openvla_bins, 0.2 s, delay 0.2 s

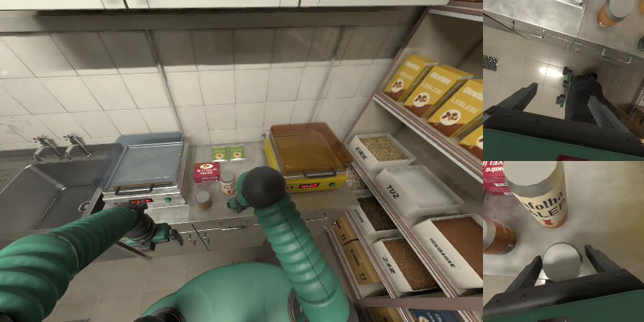R -22 227 888, -15 30 94, 93 -27 23, 92. L -287 310 595, 0 66 75, 99 -11 9, 110. Camera 885, 0 -66 -75

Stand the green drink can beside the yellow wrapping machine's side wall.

128 129 128 128 128 128 121 128 128 128 128 128 128 255
